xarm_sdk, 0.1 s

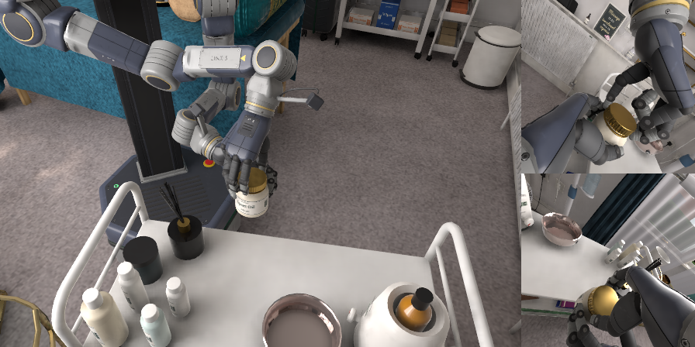R 527 136 734, 0 -1 -100, 62 -78 0, 51, tips 23 13 125, 23 80 125, 5 78 125, -10 42 57, -22 41 52. L 528 138 697, 95 -15 -26, -16 -99 -3, 62, tips 16 -9 125, 19 -86 125, 3 -86 125, -12 -85 121, -28 -80 109. Camera 1054 -61 1287, -67 28 -69, 37 93 1
right.set_servo_cartesian([527.1, 136.0, 733.9, 179.9, 0.4, 38.5])
right.set_gripper_position(455)
right.move_thumb(22.6, 12.6, 124.7)
right.move_index(22.8, 79.9, 125.3)
right.move_middle(4.8, 77.9, 124.9)
right.move_ring(-9.6, 41.7, 56.6)
right.move_little(-21.7, 41.1, 51.6)
left.set_servo_cartesian([527.5, 137.7, 697.3, -174.3, -74.9, -14.8])
left.set_gripper_position(549)
left.move_thumb(16.5, -8.8, 124.6)
left.move_index(19.2, -85.6, 125.2)
left.move_middle(3.4, -86.1, 125.0)
left.move_ring(-12.3, -84.5, 121.4)
left.move_little(-27.5, -79.5, 109.1)

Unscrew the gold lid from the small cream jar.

right.set_servo_cartesian([527.4, 136.3, 735.3, 180.0, 0.0, 44.0])
right.set_gripper_position(320)
right.move_thumb(19.9, 69.6, 99.7)
right.move_index(20.8, 48.4, 116.4)
right.move_middle(5.2, 49.2, 113.9)
right.move_ring(-10.6, 42.6, 55.7)
right.move_little(-21.7, 42.0, 50.7)
left.set_servo_cartesian([527.4, 137.2, 697.6, -174.7, -74.9, -15.1])
left.set_gripper_position(420)
left.move_thumb(20.2, -65.8, 103.5)
left.move_index(19.1, -50.5, 117.4)
left.move_middle(4.1, -66.0, 121.2)
left.move_ring(-11.5, -75.8, 120.7)
left.move_little(-27.5, -79.9, 109.1)
